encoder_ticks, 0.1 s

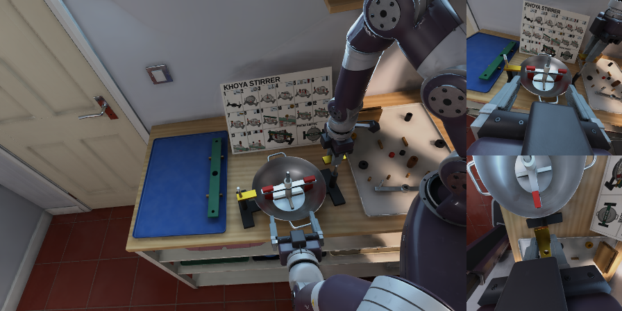R joints 38 36 9 130 -2 5 -62, 289 -370 203, 0 0 -100, 43 -90 0, 25. L joints -26 13 86 68 -50 -57 11, 382 -131 228, 29 -87 -40, -95 -32 0, 94. Torso joints 913. Base. Camera 338 150 937, 30 -52 -80, -95 -27 -18
2482,2454,2154,3522,2029,2109,1341,25,1750,2195,3022,2822,1474,1395,2173,94,913,0,0,2048

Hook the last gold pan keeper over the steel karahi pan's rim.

2470,2467,2159,3515,2043,2096,1334,0,1750,2195,3023,2823,1474,1394,2172,94,914,0,0,2048
